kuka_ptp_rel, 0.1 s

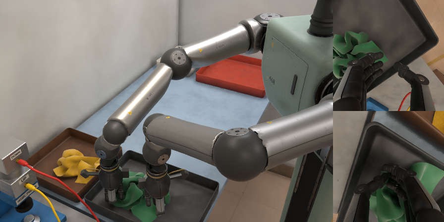R joints 86 -8 -133 39 -60 27 -115, 652 -49 27, 0 -5 -100, -14 -99 5, 1, tips 0 -9 143, 23 -3 144, 0 9 148, -23 0 145. L joints 93 20 -112 93 -67 2 74, 525 75 91, 0 -5 -100, -2 100 -5, 24, tips 0 22 145, 23 -20 147, 0 -20 146, -23 -20 146. Torso joints 779. Base. Camera 652 777 933, -18 -81 -56, -98 22 0

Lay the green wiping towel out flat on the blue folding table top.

R: PTP_REL {A1 0.59, A2 1.05, A3 1.41, A4 1.31, A5 -0.69, A6 -0.91, A7 1.76}
R: GRIP(0.0)
L: GRIP(24.4)
